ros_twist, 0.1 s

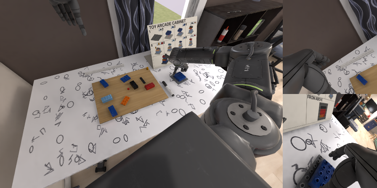R 439 -576 756, -2 -1 -100, -2 -100 1, 80, tips 12 -7 104, 20 86 105, 5 86 105, -9 34 55, -18 33 50. L 562 -82 1120, 0 0 -100, -100 0 0, 81, tips 13 10 103, 18 -89 104, 3 -90 105, -11 -90 102, -24 -88 86. Base. Head -33 55. Camera 114 -42 1280, 48 -32 -82, -55 -84 0

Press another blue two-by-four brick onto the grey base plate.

right_twist: {linear: {x: 0.000, y: 0.000, z: 0.000}, angular: {x: 0.00, y: 0.00, z: 0.00}}
right_gripper: {position: 0.077}
right_thumb: {thumb_x: 0.000, thumb_y: 0.026, thumb_z: 0.001}
right_index: {index_x: 0.000, index_y: 0.000, index_z: 0.000}
right_middle: {middle_x: 0.000, middle_y: -0.018, middle_z: -0.008}
right_ring: {ring_x: 0.000, ring_y: 0.000, ring_z: 0.000}
right_little: {little_x: 0.000, little_y: 0.000, little_z: 0.000}
left_twist: {linear: {x: 0.000, y: 0.000, z: 0.000}, angular: {x: 0.00, y: 0.00, z: 0.00}}
left_gripper: {position: 0.081}
left_thumb: {thumb_x: 0.000, thumb_y: 0.000, thumb_z: 0.000}
left_index: {index_x: 0.000, index_y: 0.000, index_z: 0.000}
left_middle: {middle_x: 0.000, middle_y: 0.000, middle_z: 0.000}
left_ring: {ring_x: 0.000, ring_y: 0.000, ring_z: 0.000}
left_little: {little_x: 0.000, little_y: 0.000, little_z: 0.000}
cmd_vel: {linear: {x: 0.000, y: 0.000}, angular: {z: 0.00}}
head: {pan: 0.00, tilt: 0.00}
